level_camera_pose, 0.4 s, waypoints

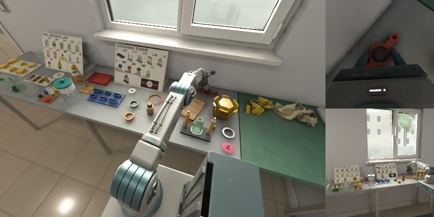R 344 707 809, 50 82 26, 46 0 -89, 67. Base. Head -72 49. Camera 733, 0 75 66, 100 0 0
R586677452550582526546500411067 B500500500 E500500

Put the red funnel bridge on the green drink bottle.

R586667452550583525545500411057 B499500500
